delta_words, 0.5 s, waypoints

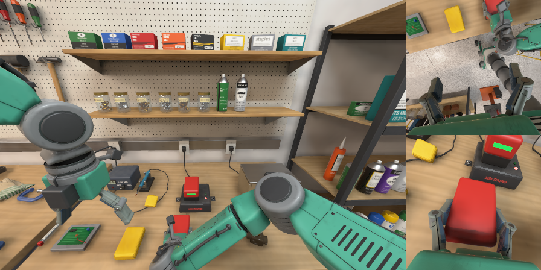R -95 580 369, -2 59 81, 100 0 3, 77. L -226 280 201, 0 100 0, 100 0 0, 116. Base. Head 0 22. Camera 631, 0 38 93, 100 0 0

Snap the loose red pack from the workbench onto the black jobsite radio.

R right 20 up 51 near 1 tipaway 0 close 10 L right 0 tipaway 0 B500500500
